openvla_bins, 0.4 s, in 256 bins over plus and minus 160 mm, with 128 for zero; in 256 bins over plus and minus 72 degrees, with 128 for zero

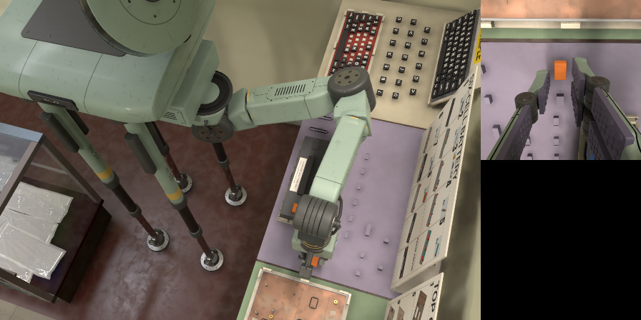R 168 219 1140, 12 47 88, -94 -23 25, 22. Camera 1991, -12 -47 -87

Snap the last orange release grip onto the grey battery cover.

130 134 137 128 129 130 47
